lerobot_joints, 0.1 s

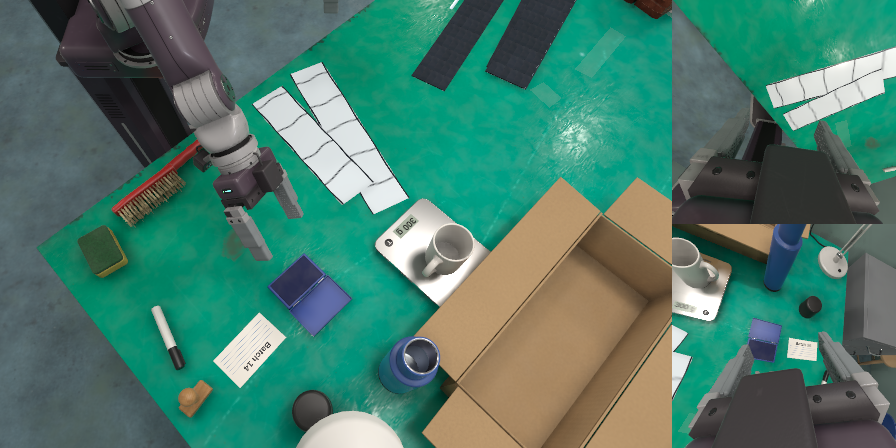R joints 55 -4 49 93 27 1 -64, 332 -579 267, 37 -53 -77, -39 -84 39, 94. L joints -34 33 -7 102 0 52 34, 411 -47 271, 0 0 -100, 0 -100 0, 94. Torso joints 713. Camera 421 -848 908, 0 40 -92, 100 0 0
{"right_j1.pos": 55.3, "right_j2.pos": -3.6, "right_j3.pos": 49.4, "right_j4.pos": 93.5, "right_j5.pos": 27.0, "right_j6.pos": 0.7, "right_j7.pos": -64.4, "right_grip.pos": 100, "left_j1.pos": -33.8, "left_j2.pos": 33.2, "left_j3.pos": -6.9, "left_j4.pos": 102.2, "left_j5.pos": 0.0, "left_j6.pos": 51.5, "left_j7.pos": 33.8, "left_grip.pos": 100, "t1.pos": 713.4}

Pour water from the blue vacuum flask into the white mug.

{"right_j1.pos": 53.6, "right_j2.pos": -13.8, "right_j3.pos": 78.6, "right_j4.pos": 67.7, "right_j5.pos": 31.0, "right_j6.pos": 0.5, "right_j7.pos": -62.8, "right_grip.pos": 100, "left_j1.pos": -33.9, "left_j2.pos": 33.2, "left_j3.pos": -6.8, "left_j4.pos": 102.1, "left_j5.pos": 0.0, "left_j6.pos": 51.6, "left_j7.pos": 33.9, "left_grip.pos": 100, "t1.pos": 713.3}
